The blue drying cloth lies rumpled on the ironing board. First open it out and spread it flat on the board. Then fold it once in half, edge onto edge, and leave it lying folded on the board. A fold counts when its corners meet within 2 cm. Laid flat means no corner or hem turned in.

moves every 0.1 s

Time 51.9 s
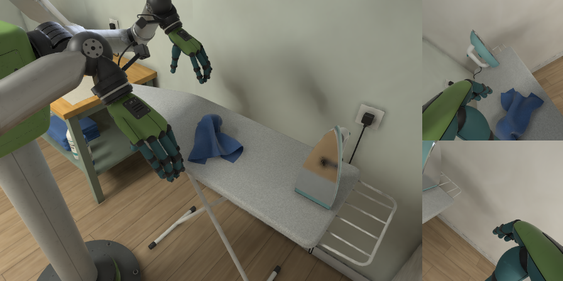C539 R471603361500600499583500445096t515488623i521606624m504606625r487607622l472604602e387574318 L479613468501600500417501556096t515512623i521394624m504394625r487393622l472396602e423613542

hold
hold
Li501500500r500511501l500502501
Li502500500m501500500r500542494l502524507
Li502500500m502500500r502563467l506554496
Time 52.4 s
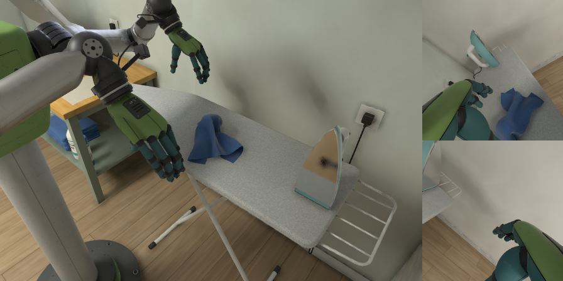C539 R471603361500600499583500445096t515488623i521606624m504606625r487607622l472604602e387574318 L479613468501600500417501556096t515512623i523395624m505394625r487425619l473413608e423613542

Lr503549448l507560468
Lr502521458l505536455
Ll501510466
Ll500499485
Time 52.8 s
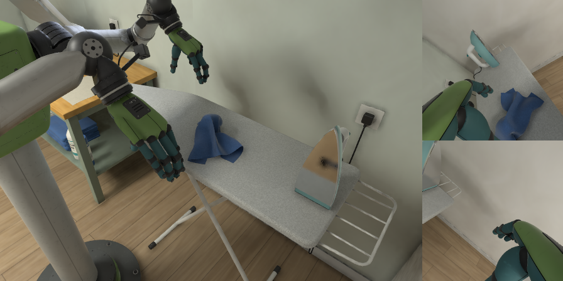C539 R471603361500600499583500445096t515488623i521606624m504606625r487607622l472604602e387574318 L479613468501600500417501556096t515512623i523394624m506394625r490461570l478462564e423613542

Lr500500498l500499496
Lr500500498l500499497
Ri501500500r500489501l500498501 Lr500500498
Ri502500500m501500500r500458494l502476507 Lr500500498
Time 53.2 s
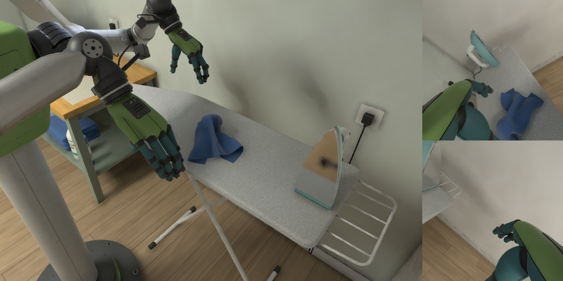C539 R471603361500600499583500445096t515488623i522605624m504606625r487598623l472602604e387574318 L479613468501600500417501556096t515512623i523394624m506394625r490461568l478461560e423613542

Rm502500500r502437467l506446496 Ll501500500
Rm502500500r503451448l507440468 Lr500499499
Ri501500500l505464455 Lr500499499
Rl501490466
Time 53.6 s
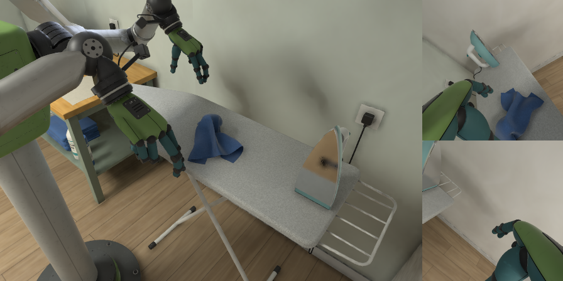C539 R471603361500600499583500445096t515488623i523605624m506606625r490539572l479537569e387574318 L479613468501600500417501556096t515512623i523394624m506394625r490460567l479461560e423613542

Rl500501485
Rr500501495
Rl500501497
R500501502502500500500
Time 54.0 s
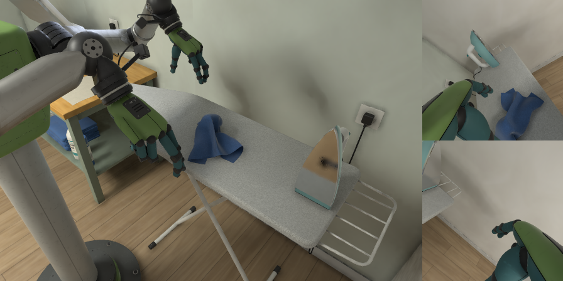C539 R471603361500600499583500445096t515488623i524605624m506606625r490540566l478539560e387574318 L479613468501600500417501556096t515512623i523394624m506394625r490460566l479461560e423613542

R500502506505501499500
R501504510509502499500e498501498
R501505514513503499500e497500497
R500505517516504498500e497502496
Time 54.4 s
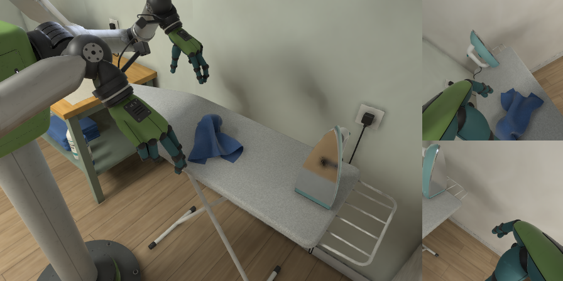C539 R472605366502599515581507442096t515488623i524605624m506606625r490540566l478539559e387575318 L479613468501600500417501556096t515512623i523394624m506394625r490460566l479461560e423613542

R499505521519505499500e497504495
R499504525524507499500e497505495
R498502528528508500500e496506494
R497499530531510502500e495507493
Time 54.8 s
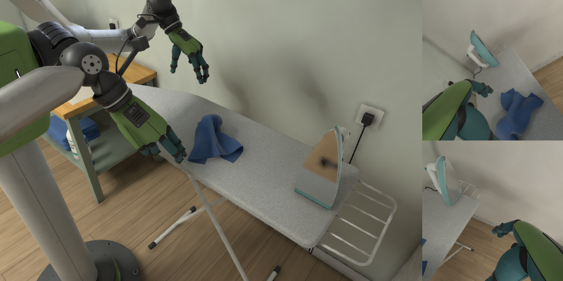C539 R471606379507586550575529440096t515488623i524605624m506606625r490540566l478539559e385577315 L479613468501600500417501556096t515512623i523394624m506394625r490460566l479461560e423613542

R496496532534512504500e495507493
R496491532536514507500e494507493
R495486531540516510500e494509492
R494482529542517513500e493510491
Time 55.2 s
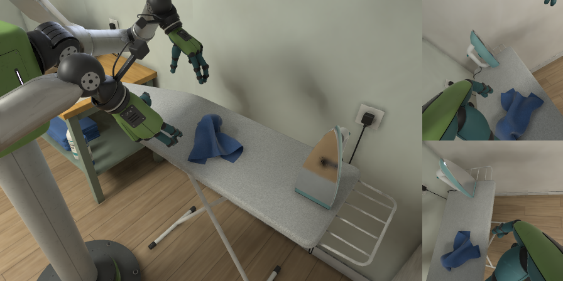C539 R470600395515547587557568453096t515488623i524605624m506606625r490540566l478539559e383580313 L479613468501600500417501556096t515512623i523394624m506394625r490460566l479461560e423613542

R494477526546519517500e492511491
R496472521548520521500e491511491
R497470515550519526500e492512491
R500469508552519531500e491514491
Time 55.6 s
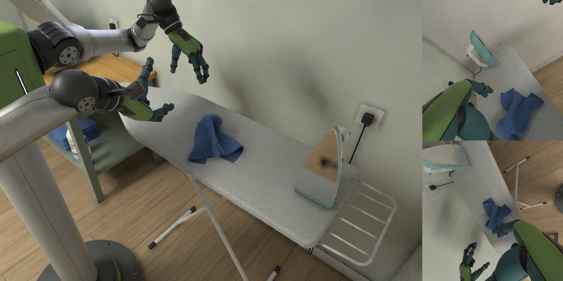C539 R469585404539487591519598506096t515488623i524605624m506606625r490540566l478539559e379584309 L479613468501600500417501556096t515512623i523394624m506394625r490460566l479461560e423613542

R502468501555519536500e491517491
R504472492554517539500e490518492
R507477485556515543500e490519492
R509483480556513544500e491521493
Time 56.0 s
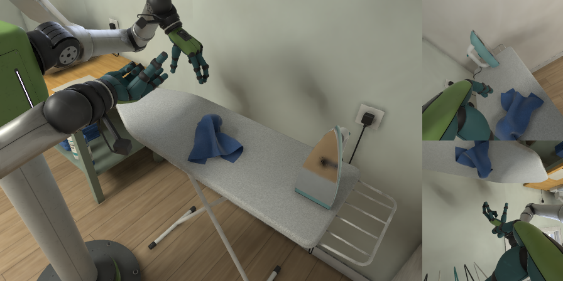C539 R473573398577461551478559578096t515488623i524605624m506606625r490540566l478539559e375591305 L479613468501600500417501556096t515512623i523394624m506394625r490460566l479461560e423613542

R510492477554510544500e491522495
R511500474553508545500
R511507473551507544500
R510515473551506544500
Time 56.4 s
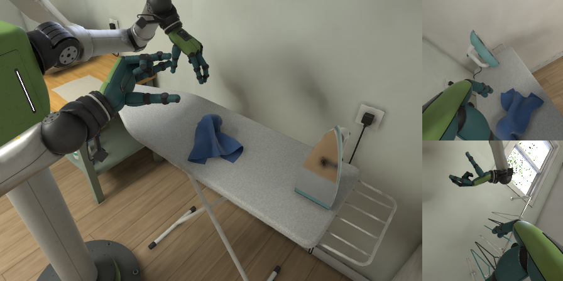C539 R479575385598497519481468593096t515488623i524605624m506606625r490540566l478539559e371599303 L479613468501600500417501556096t515512623i523394624m506394625r490460566l479461560e423613542

R508522475549505542500
R507526477547505541500
R504531480545505541500
R501534483543505540500
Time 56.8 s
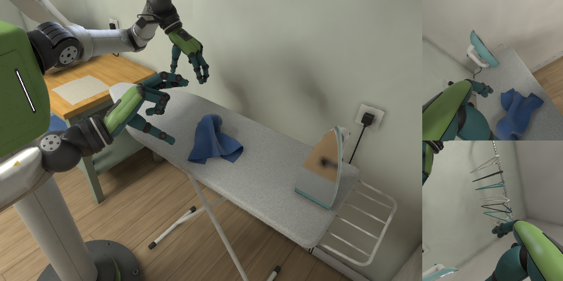C539 R480589376587542526527416547096t515488623i524605624m506606625r490540566l478539559e367607302 L479613468501600500417501556096t515512623i523394624m506394625r490460566l479461560e423613542

R498536487542505538500
R495534491538505535500
R492535493535505534500
R490533495533505533500
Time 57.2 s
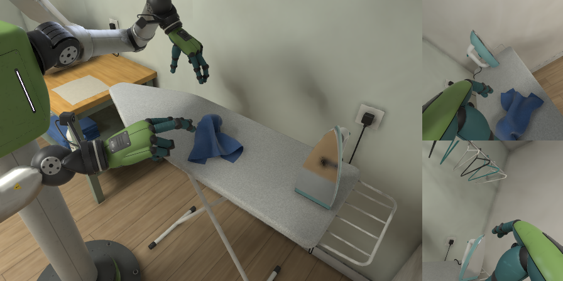C539 R477606373561560551572431496096t515488623i524605624m506606625r490540566l478539559e362614301 L479613468501600500417501556096t515512623i523394624m506394625r490460566l479461560e423613542

R489530498529504530500
R488528500526504527500
R488524501522504524500
R488520502519504521500
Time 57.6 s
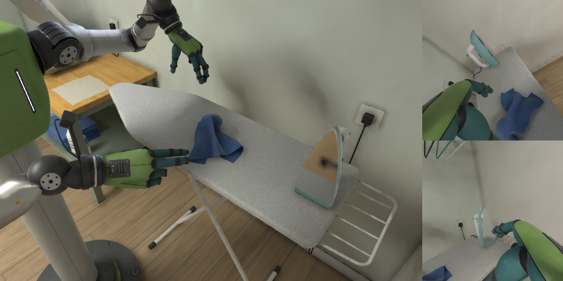C539 R471617374541557571591471470096t515488623i524605624m506606625r490540566l478539559e359619301 L479613468501600500417501556096t515512623i523394624m506394625r490460566l479461560e423613542

R489517503516503519500e495503499
R491514503513502515500e497500498
R493511502510502512500
R494508502506501509500
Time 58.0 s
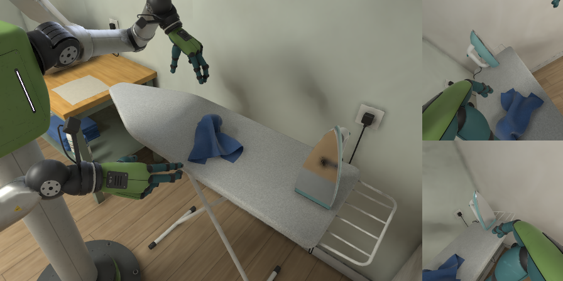C539 R466623375533551580593497464096t515488623i524605624m506606625r490540566l478539559e357620301 L479613468501600500417501556096t515512623i523394624m506394625r490460566l479461560e423613542

R496504501503500505500
R499502500501500502500
hold
R500500500
